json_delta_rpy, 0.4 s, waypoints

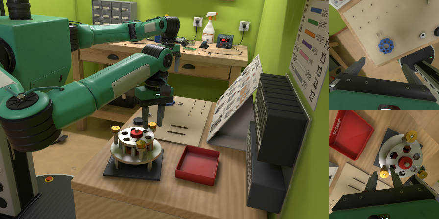R 590 -145 119, -2 -1 -100, -74 -67 2, 39. L 534 321 158, 0 0 -100, -64 -77 0, 110. Camera 766 -878 503, -17 90 -41, 98 21 6

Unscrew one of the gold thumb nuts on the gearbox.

{"right": {"position": {"x": -0.2, "y": -0.7, "z": 0.3}, "rotation": {"roll": -0.4, "pitch": -0.5, "yaw": -29.0}}, "left": {"position": {"x": -0.1, "y": -0.1, "z": 0.1}}}
